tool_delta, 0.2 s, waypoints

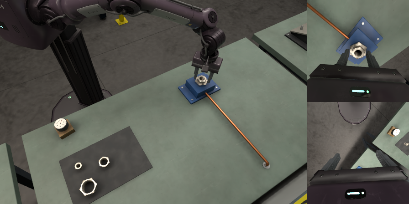R -639 446 476, 0 100 0, 94 0 -35, 110. L 216 711 607, 0 100 0, -91 0 41, 51. Base. Camera 1642, 0 83 56, 100 0 0

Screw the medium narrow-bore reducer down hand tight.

R500499500500500500500 L500501500500500452500 B500500500
